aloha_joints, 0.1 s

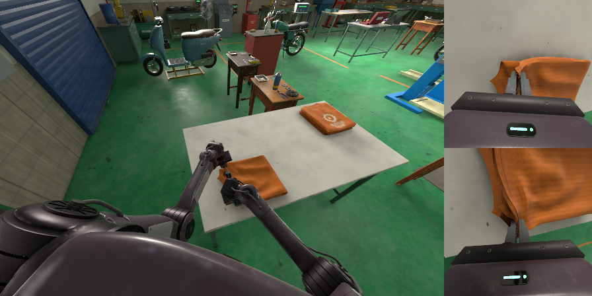R joints 23 2 -58 75 -28 -84 47, 434 53 68, 26 -15 -95, 57 -78 27, 5. L joints 19 -6 8 67 -6 -71 36, 602 185 68, 26 -15 -95, 56 -78 28, 7. Torso joints 893. Base. Head 20 49. Camera 129 28 801, 62 23 -75, 34 -94 0
[0.335, -0.109, 0.143, 1.165, -0.103, -1.232, 0.625, 0.06, 0.399, 0.029, -1.020, 1.312, -0.484, -1.468, 0.819, 0.04, 0.893, 0.000, 0.000, 0.000, 0.352, 0.852]

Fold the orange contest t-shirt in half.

[0.336, -0.108, 0.139, 1.166, -0.101, -1.232, 0.626, 0.05, 0.402, 0.032, -1.027, 1.319, -0.482, -1.472, 0.823, 0.00, 0.893, 0.000, 0.000, 0.000, 0.351, 0.851]
